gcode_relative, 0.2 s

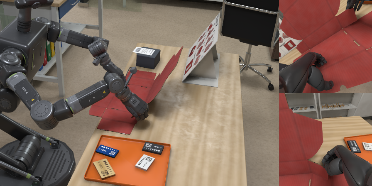R 671 -237 61, 8 57 -82, 85 -46 -24, 0, tips 15 49 120, 21 55 125, 4 53 124, -12 57 122, -28 59 109. L 500 1 22, -10 -5 -99, -100 -1 10, 63, tips 15 -8 124, 21 -86 125, 4 -86 125, -13 -85 122, -28 -88 109. Base. Camera 787 -1612 1017, -8 84 -53, 99 12 4

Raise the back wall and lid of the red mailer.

T1 G91 G1 X-9.3 Y24.5 Z13.6 A0.0 B0.0 C0.0 S8.7
T1 M100 (thumb) -0.4 -14.7 5.3
T1 M100 (index) 0.5 6.2 2.5
T1 M100 (middle) 0.0 2.8 1.4
T2 G91 G1 X-0.1 Y0.4 Z0.1 A0.0 B0.0 C0.0 S69.5
M100 (base) -0.1 0.0 0.0
